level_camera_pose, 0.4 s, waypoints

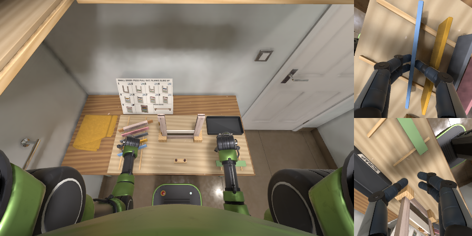R 261 855 282, 0 100 0, -51 0 -86, 20, tips 0 -19 145, 12 18 147, -12 18 146. L -317 990 305, -16 98 -14, -39 7 92, 3, tips 0 10 144, 12 -10 146, -12 -11 146. Base. Head 0 60. Camera 1042, 0 87 49, 100 0 0
R565714320500600500449500414020t500500500i500500500m500500500 L421747326484598486461507592003t500500500i500500500m500500500 B500500500 E500500

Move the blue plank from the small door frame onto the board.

Rm500500501 L421746326484598486461507592012t500504500i500495500m500496500
